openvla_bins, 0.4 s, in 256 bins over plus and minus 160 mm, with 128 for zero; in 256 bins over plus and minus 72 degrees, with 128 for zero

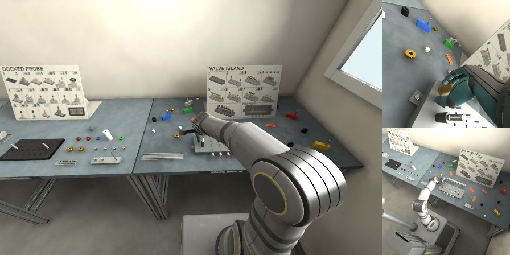R 37 49 686, 0 73 68, 8 -68 73, 29, tips 12 19 104, 18 60 105, 3 59 105. Base. Camera 552, 0 -72 -69

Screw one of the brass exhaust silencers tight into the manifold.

128 128 128 128 97 98 92 128 128 128 128 128 128 128 128 128 128 128 128
